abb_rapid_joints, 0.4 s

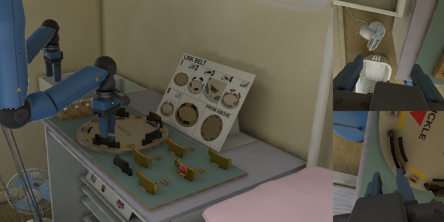R joints -9 -9 120 0 -110 -109, 367 -170 91, 1 0 -100, 88 47 1, 30. L joints 37 12 101 0 -113 -37, 418 467 123, 0 0 -100, 0 -100 0, 94. Torso joints 698. Base. Camera -216 -1350 648, 54 77 -34, 82 -57 2
T_ROB_R: MoveAbsJ [-8.8,-9.4,119.8,0.1,-109.7,-109.0], vmax, fine, tool0;
T_ROB_R: g_MoveTo 29.8;
T_ROB_L: MoveAbsJ [36.6,12.4,100.7,0.0,-113.1,-36.6], vmax, fine, tool0;
T_ROB_L: g_MoveTo 94.0;
Set_torso [698.3];
Set_base [0.0,0.0,0.0];

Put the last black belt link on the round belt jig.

T_ROB_R: MoveAbsJ [8.6,-11.5,120.9,-0.2,-109.2,-109.4], vmax, fine, tool0;
Set_base [-0.1,0.2,0.0];
